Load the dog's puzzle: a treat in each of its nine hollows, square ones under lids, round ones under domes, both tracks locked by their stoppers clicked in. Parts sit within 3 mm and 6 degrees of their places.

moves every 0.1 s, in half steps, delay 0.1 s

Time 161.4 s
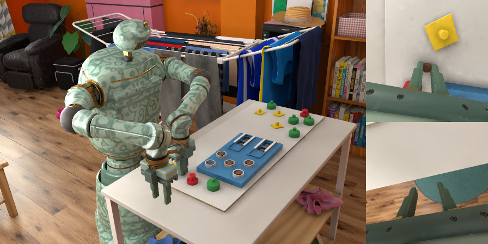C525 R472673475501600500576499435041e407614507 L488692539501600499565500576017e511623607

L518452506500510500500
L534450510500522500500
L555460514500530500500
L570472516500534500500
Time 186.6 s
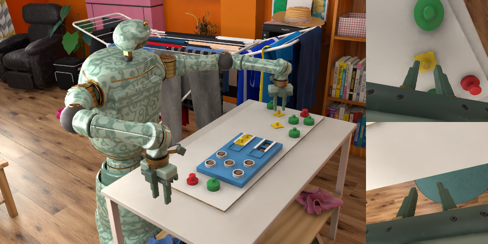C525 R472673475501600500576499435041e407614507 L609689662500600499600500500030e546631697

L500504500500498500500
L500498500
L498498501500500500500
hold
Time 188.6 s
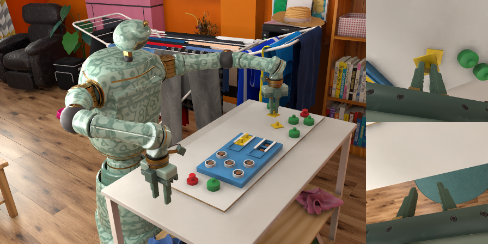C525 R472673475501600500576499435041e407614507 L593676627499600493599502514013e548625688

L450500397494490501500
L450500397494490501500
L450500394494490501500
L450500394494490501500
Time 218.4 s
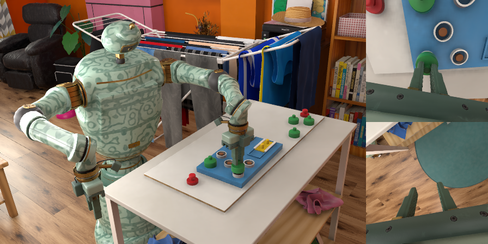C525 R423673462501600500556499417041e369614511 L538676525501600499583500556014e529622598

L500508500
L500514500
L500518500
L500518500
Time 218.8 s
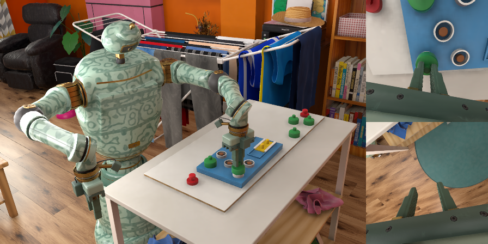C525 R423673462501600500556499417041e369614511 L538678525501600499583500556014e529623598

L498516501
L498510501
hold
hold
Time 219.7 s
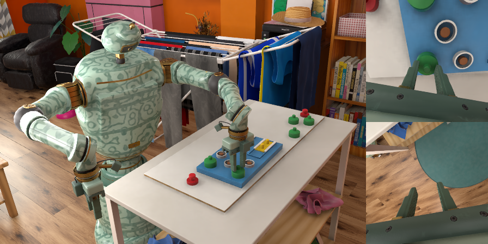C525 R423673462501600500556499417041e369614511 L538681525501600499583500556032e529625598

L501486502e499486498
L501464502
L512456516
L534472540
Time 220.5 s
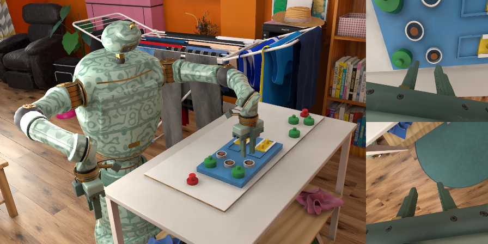C525 R423673462501600500556499417041e369614511 L551674539501600499583500556032e539620609

L575496581
L575498581
L575500581
L575502581
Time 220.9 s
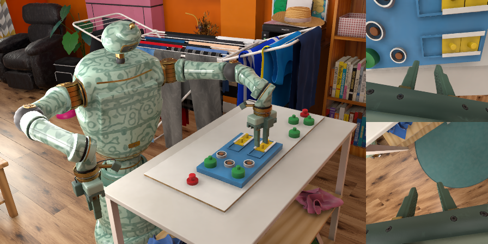C525 R423673462501600500556499417041e369614511 L567673555501600499583500556032e548621625

L575504581
L573504582e515500556
L573506582
L575508581
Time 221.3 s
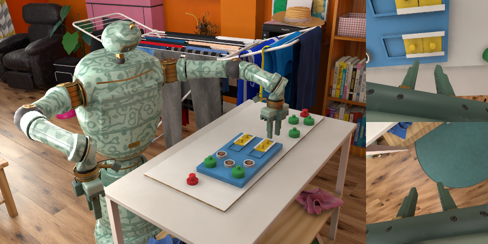C525 R423673462501600500556499417041e369614511 L582674572501600499583500555032e552622638

L575512581
L574512579
L573512582
L575514581
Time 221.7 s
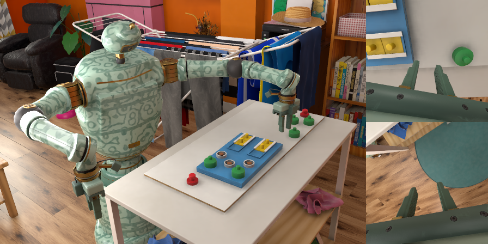C525 R423673462501600500556499417041e369614511 L598677589500600499583500555032e553624646

L568516574
L554512559
L534508538
L515502517
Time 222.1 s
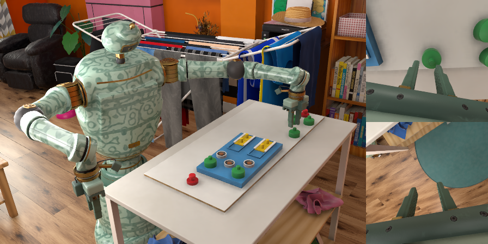C525 R423673462501600500556499417041e369614511 L612680603500600499583501556032e554626648

hold
hold
hold
hold
hold
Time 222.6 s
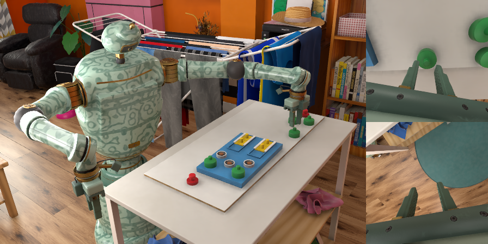C525 R423673462501600500556499417041e369614511 L613680604501600499583500556032e554626647

L499498498
hold
L500500500
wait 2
L498514501
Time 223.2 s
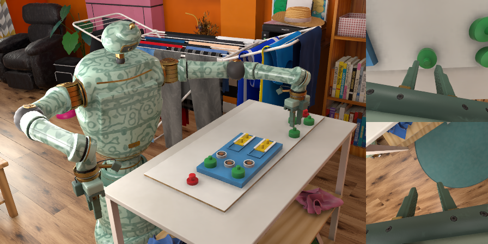C525 R423673462501600500556499417041e369614511 L613681604501600499583500556032e554627647

L497528502
L498530504
L499522503
L498510501
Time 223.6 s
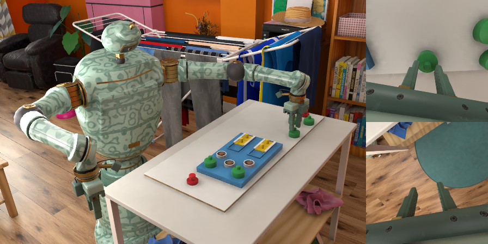C525 R423673462501600500556499417041e369614511 L612685604501600499583500556032e554629647

hold
hold
L498500501500500500468
hold
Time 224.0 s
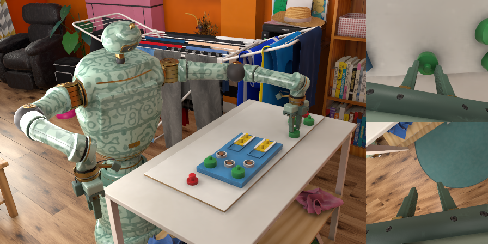C525 R423673462501600500556499417041e369614511 L612687604501600499583500556032e554629648

hold
L500498500
L500496500
L500482500
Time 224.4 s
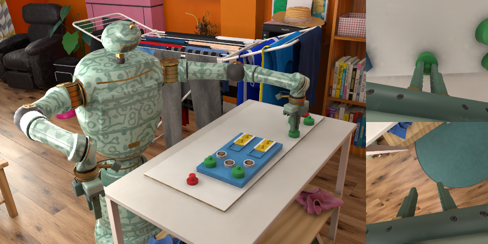C525 R423673462501600500556499417041e369614511 L612687604501600499583500556014e554629648

L496464498
L482450485
L466446467e499470510
L448452449
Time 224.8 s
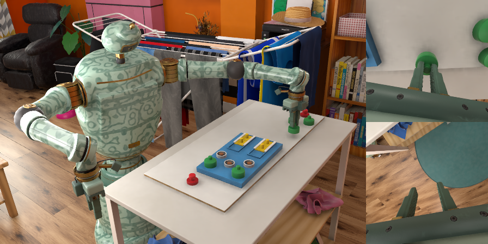C525 R423673463501600500556499417041e369614511 L610679602501600499583500556014e554627648

L439460437
L432468429
L428476427
L428482427
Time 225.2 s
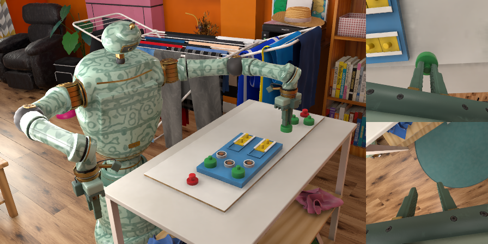C525 R423673462501600500556499417041e369614511 L599672590501600499583499556014e554622648

L428486427
L429490424
L429496424
L427500425
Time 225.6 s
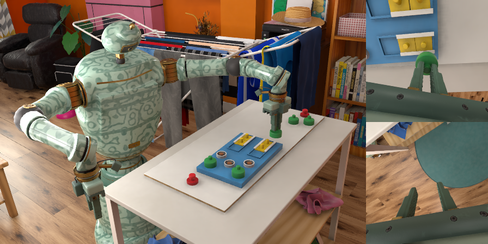C525 R423673462501600500556499417041e369614511 L582669572501600499583500556014e552620640

L427504425
L429508424
L429516424
L428520427
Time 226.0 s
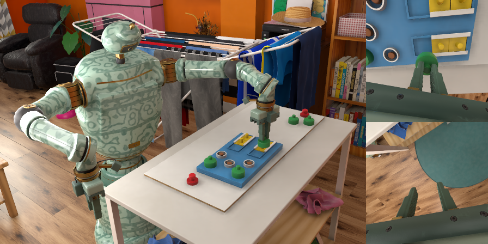C525 R423673462501600500556499417041e369614511 L568670558501600499583500556014e549620629

L430520430e471500440
L442518442
L454514455
L476508475
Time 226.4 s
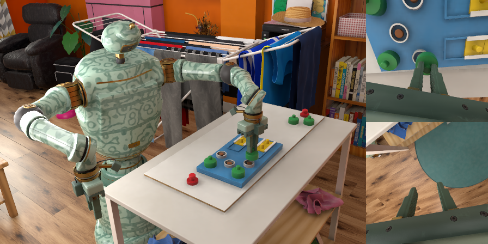C525 R423673462501600500556499417041e369614511 L553675542501600500583500556014e543620616

hold
L498498501
hold
hold
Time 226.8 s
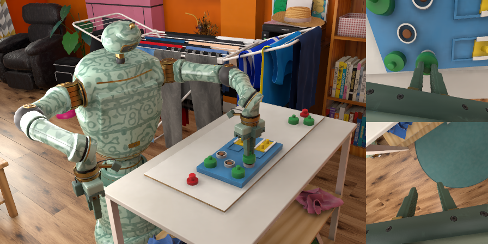C525 R423673463501600500556499417041e369614511 L551676540501600499583500556014e541621613

hold
L501498502
L501502502
L500508504
L500514504
L499518503
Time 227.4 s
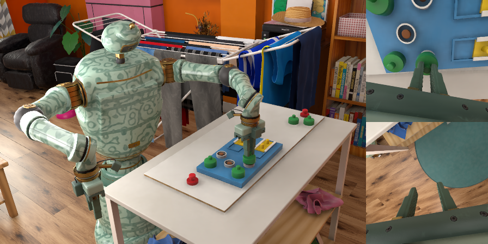C525 R423673462501600500556499417041e369614511 L551677541501600499583500556014e542622613

L498518501
L497518502
L498510501
hold
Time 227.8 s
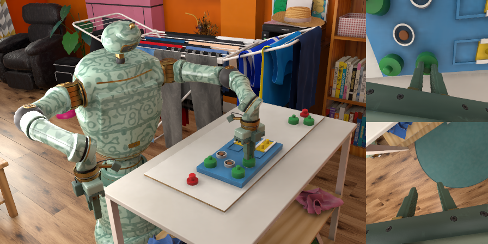C525 R423673462501600500556499417041e369614511 L551681541501600499583500556014e542624613

hold
L498500501
hold
L499498503500500500518
hold
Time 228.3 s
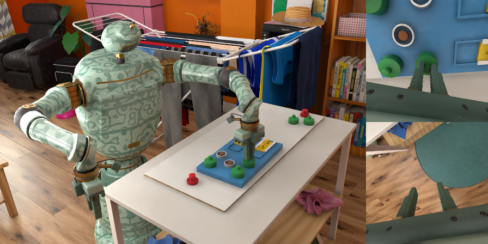C525 R423673462501600500556499417041e369614511 L551681541501600499583500556017e542624613

hold
hold
L500486500
L500462500
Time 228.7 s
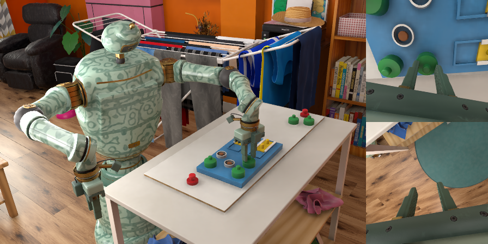C525 R423673462501600500556499417041e369614511 L551681541501600499583500556032e542624614

L509456515
L528472542
L548488569
L558494584
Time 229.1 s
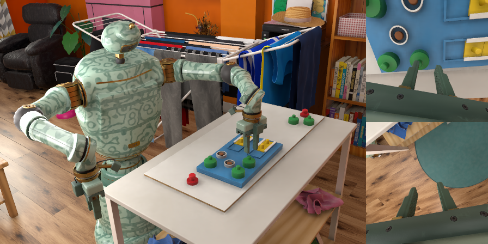C525 R423673462501600500556499417041e369614511 L555674546501600499583500556032e544621617

L561494589
L562494591
L562496591
L561498589
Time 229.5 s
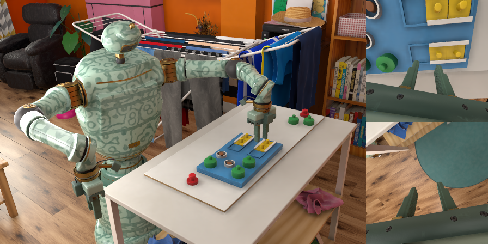C525 R423673462501600500556499417041e369614511 L566673562501600499583500556032e551621634

L561500589
L563500588
L564502590
L565502589
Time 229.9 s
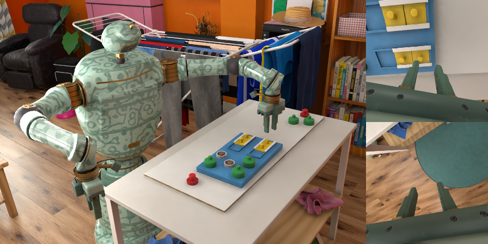C525 R423673462501600500556499417041e369614511 L581673583501600499583500555032e554622650

L565504589
L563506588
L563508588
L564508590
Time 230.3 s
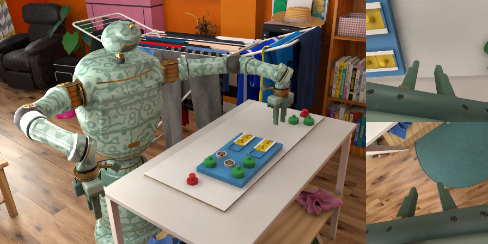C525 R423673462501600500556499417041e369614511 L595675602500600499583500555032e554624661

L564510590
L563512588
L560512588e498498515
L560514588
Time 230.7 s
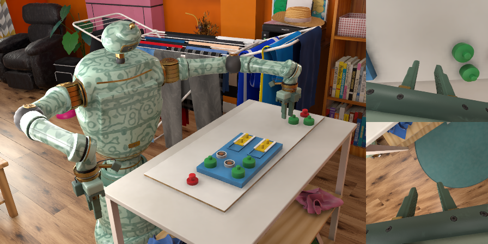C525 R423673463501600500556499417041e369614511 L609677621500600499583501555032e553625667

L555512579
L545512564
L530508542
L513502518
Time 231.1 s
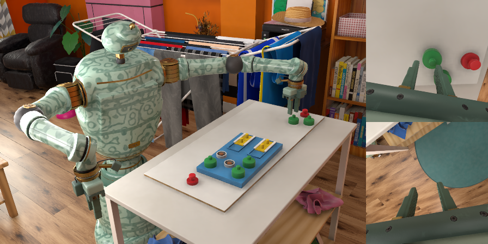C525 R423673463501600500556499417041e369614511 L620680636500600499583501556032e553626666

hold
hold
hold
L500516500
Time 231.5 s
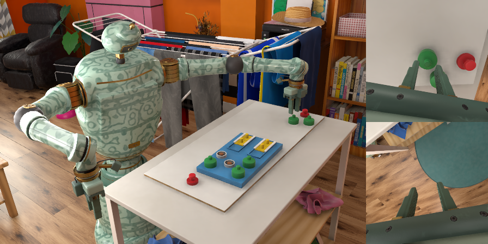C525 R423673462501600500556499417041e369614511 L621680637501600499583500555032e553626665

L500530500
L501532502
L501522502
L500510500
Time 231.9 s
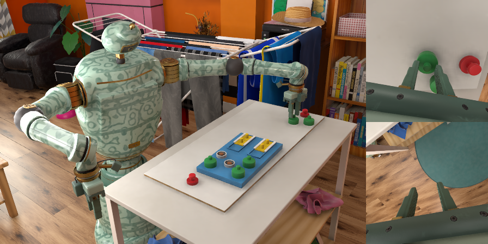C525 R423673462501600500556499417041e369614511 L621686637501600499583500556032e553628665

hold
hold
L498500501
hold
hold
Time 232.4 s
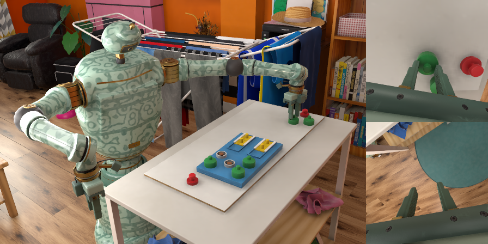C525 R423673462501600500556499417041e369614511 L621687637501600499583500556032e553628665

L500498500500500500468
hold
hold
hold
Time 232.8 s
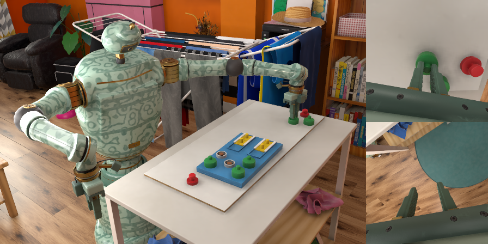C525 R423673462501600500556499417041e369614511 L621687637501600499583500556014e553628664

L498496501
L498482501
L496464498
L482450483
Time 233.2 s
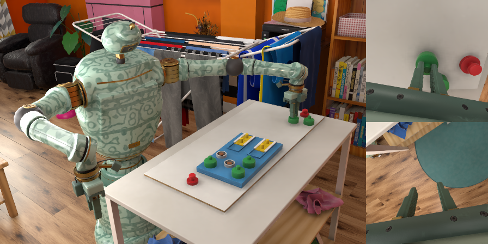C525 R423673462501600500556499417041e369614511 L621684637501600499583500556014e553628665

L464446463
L444456442
L431468427
L426478421
